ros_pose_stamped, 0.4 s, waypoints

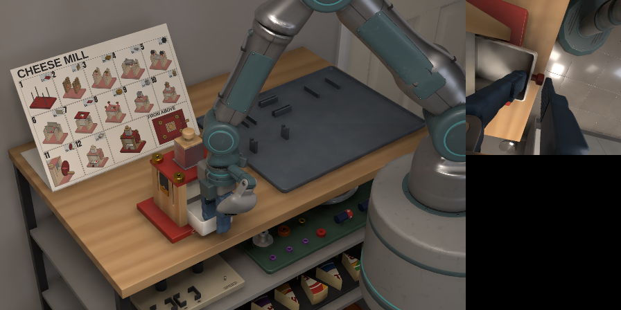R 298 378 53, 0 0 -100, -100 -6 0, 32. Base. Camera -759 1073 1165, 67 -46 -59, -56 -83 1
pose: {position: {x: 0.2984, y: 0.3782, z: 0.0526}, orientation: {x: 0.727, y: -0.687, z: 0.001, w: 0.001}}
gripper: {position: 0.0321}
base: {forward: 0.0000, left: 0.0000, turn_left: 0.000}

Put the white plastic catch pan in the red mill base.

pose: {position: {x: 0.2975, y: 0.3780, z: 0.0767}, orientation: {x: 0.725, y: -0.689, z: -0.001, w: 0.001}}
base: {forward: 0.0000, left: -0.0002, turn_left: 0.000}
